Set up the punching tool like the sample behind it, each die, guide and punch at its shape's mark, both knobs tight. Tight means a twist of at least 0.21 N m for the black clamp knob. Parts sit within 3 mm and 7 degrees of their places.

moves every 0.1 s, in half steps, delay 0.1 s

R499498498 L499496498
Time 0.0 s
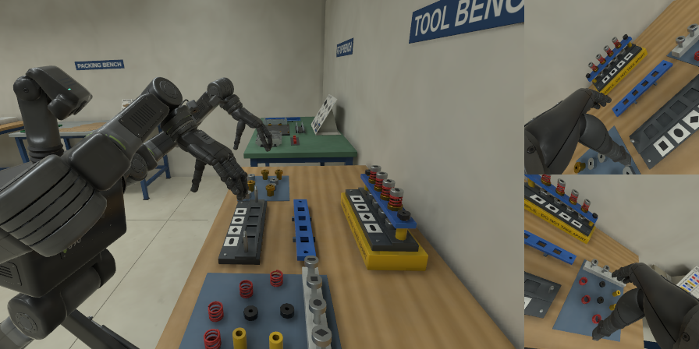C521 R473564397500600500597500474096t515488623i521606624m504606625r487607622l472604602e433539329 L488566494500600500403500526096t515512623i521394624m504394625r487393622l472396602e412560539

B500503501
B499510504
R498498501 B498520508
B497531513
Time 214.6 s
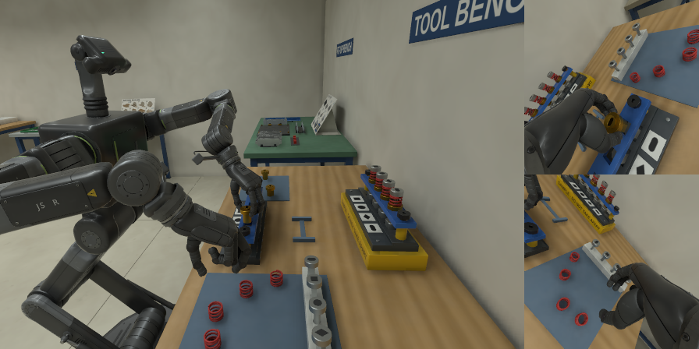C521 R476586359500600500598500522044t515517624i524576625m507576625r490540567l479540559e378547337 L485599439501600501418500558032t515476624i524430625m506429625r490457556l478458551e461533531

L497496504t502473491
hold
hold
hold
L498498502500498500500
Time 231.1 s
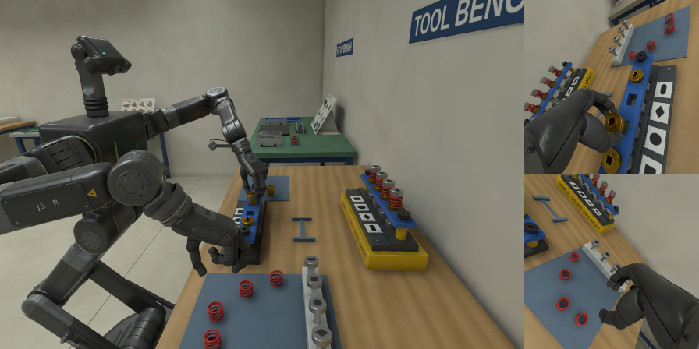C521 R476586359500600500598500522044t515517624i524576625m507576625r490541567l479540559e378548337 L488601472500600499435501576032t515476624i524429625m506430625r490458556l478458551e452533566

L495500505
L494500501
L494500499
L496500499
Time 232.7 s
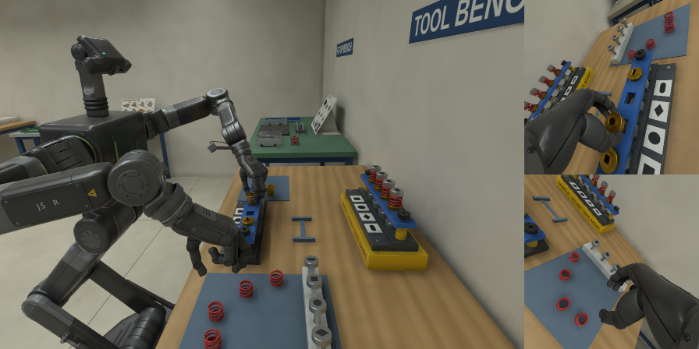C521 R476586359500600500598500522044t515517624i524576625m507576625r490541567l479540559e378548337 L488602472500600499435501576032t515477624i525429625m505431625r490457556l478458551e453534566

hold
hold
hold
L498508502m501510497
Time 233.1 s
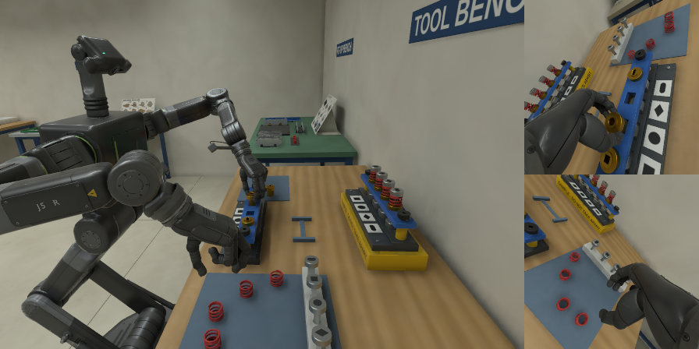C521 R476586359500600500598500522044t515517624i524576625m507576625r490541567l479540559e378548337 L488602472500600499435501576032t515477624i524429625m505431625r490457556l478458551e452534566

L498520502t503473492
L498524502
L500516502t502480494i498512497m500508497
L498506502t501493499i499504499m500503499
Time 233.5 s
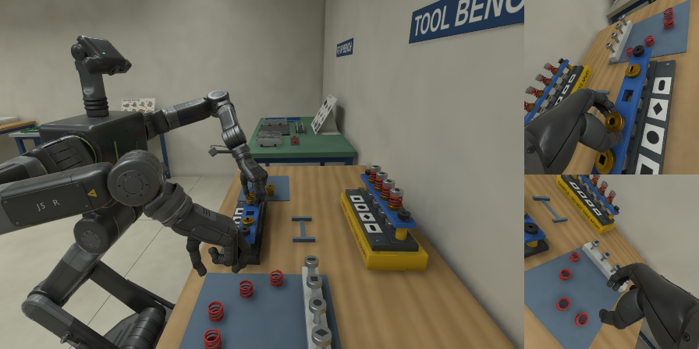C521 R476586359500600500598500522044t515517624i524576625m507576625r490540567l478540559e378548337 L488607472500600499435501576032t515477624i524429625m506430625r490457556l477458551e453536565

Lt500501500i500499500m500499500
Lt500501500i500499500m500499500l501500500
Lt500502500i500499500m500498500
Lt500502500i500498500m500498500
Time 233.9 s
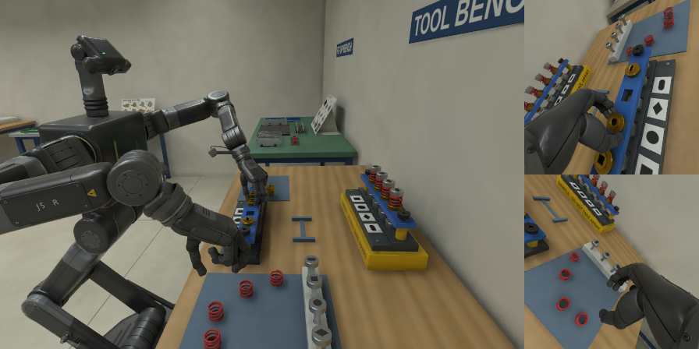C521 R476586359500600500598500522044t515517624i524576625m507576625r490540567l478540559e378548337 L488607472500600499435501576036t515479624i524426625m505428625r490457556l477459551e453536565

Lt500506500i500495500m500495500r500501501l501500501
Lt500510500i500493500m500493500r500502505l502501504
Lt500509500i500496500r500503506
Lt500503500m501497500r500502506l501501505
Lr500500505l501501504
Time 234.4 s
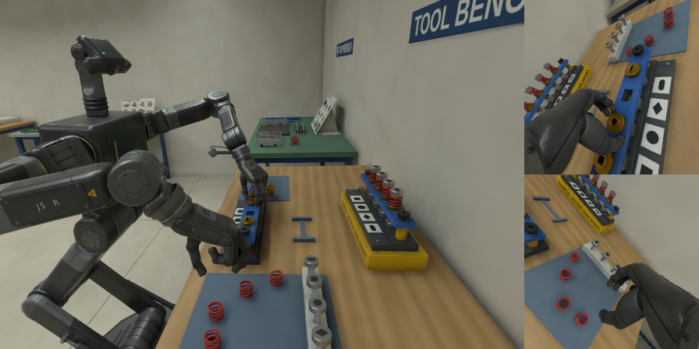C521 R476586359500600500598500522044t515517624i524576625m507576625r490540567l478540559e378548337 L488607472500600499435501576051t515487624i524420625m506421625r491460562l478460555e453537565

Ll501501504
hold
hold
L498476502
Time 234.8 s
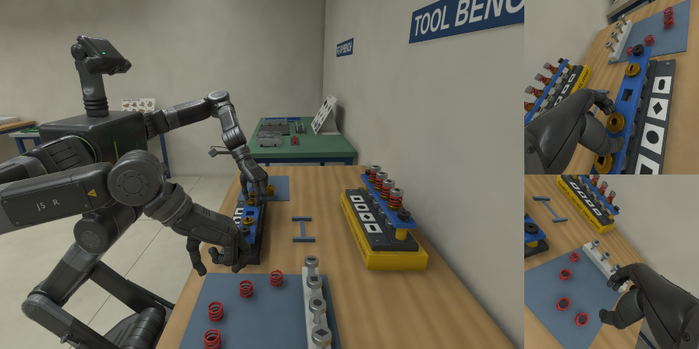C521 R476586359500600500598500522044t515517624i524576625m507576625r490540567l478540559e378548337 L488607473500600499435501576051t515486624i524420625m506421625r491460566l479461559e453537565

L501452510t500501500i500499500m500499500e489470508
L509440539e474466532
L518452572
L525478598500500500500
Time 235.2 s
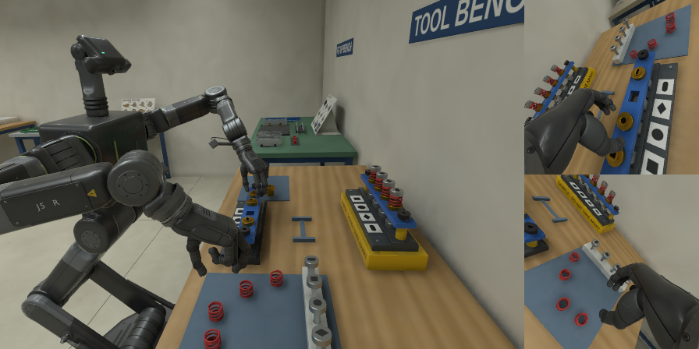C521 R476587359500600500598500522044t515517624i524576625m507576625r490541567l479540559e378548337 L490598479501600499435501576052t515487624i524420625m506420625r491459566l479461559e449532571

L528492607
L529506611e452518567
L529508609
L528508607502500500500
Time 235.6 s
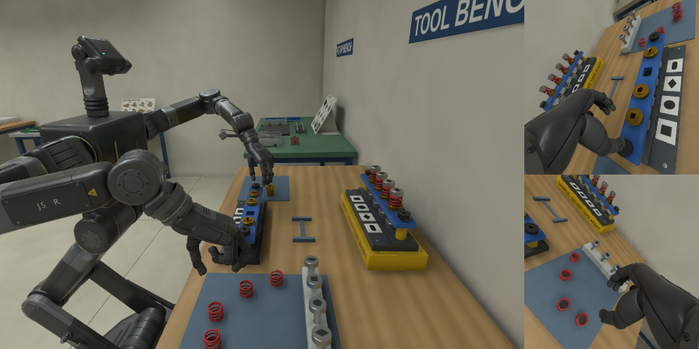C521 R476586359500600500598500522044t515517624i524576625m507576625r490541567l479540559e378548337 L496598500501600499435502576052t515487624i524420625m506420625r491459566l479461559e439535585

L527510609
L527508609
L526514605e460522536
L525530594e473520524
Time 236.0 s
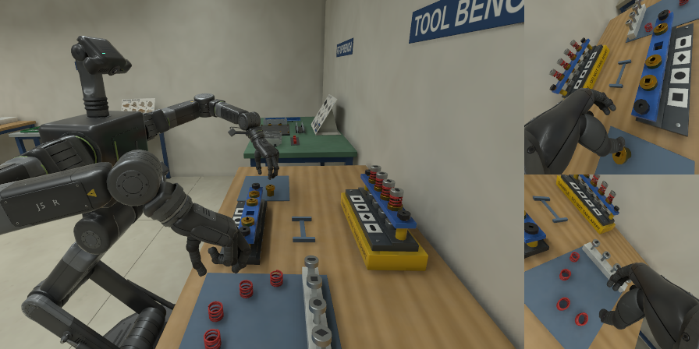C521 R476586359500600500598500522044t515517624i524576625m507576625r490541567l479540559e378548337 L501600521501600499435501576052t515487624i524420625m506420625r491459566l479461559e431541594

L521544578
L512550547
L505544520
L500528502
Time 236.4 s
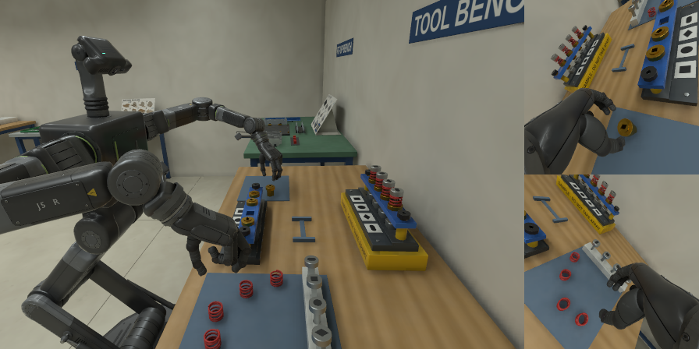C521 R476586359500600500598500522044t515517624i524576625m507576625r490541567l479540559e378548337 L504609532501600499435501576052t515487624i524420625m506420625r491459566l479461559e428545596

hold
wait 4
L498498500
L498498498
hold
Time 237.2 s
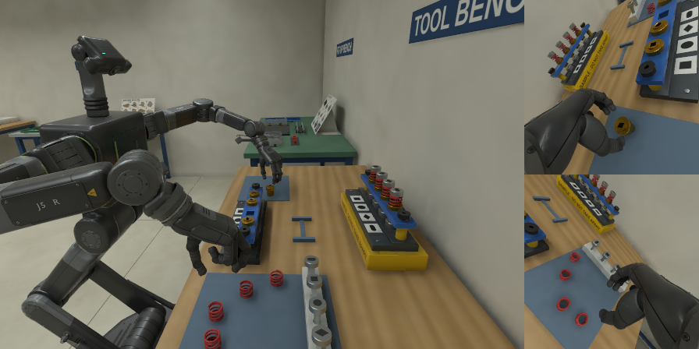C521 R476586359500600500598500522044t515517624i524576625m507576625r490541567l479540559e378548337 L504611532501600500435501576052t515487624i524420625m506420625r491459566l479461559e429546596

hold
hold
L500510502
L502520502
L500532502
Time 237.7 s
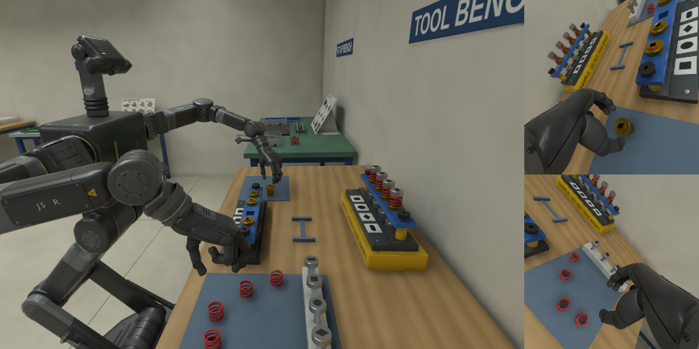C521 R476586359500600500598500522044t515517624i524576625m507576625r490541567l479540559e378548337 L504612532501600500435501576052t515487624i524420625m506420625r491459566l479461559e429547596

L500534500
L498534500
L498528500
L500518500500500500500
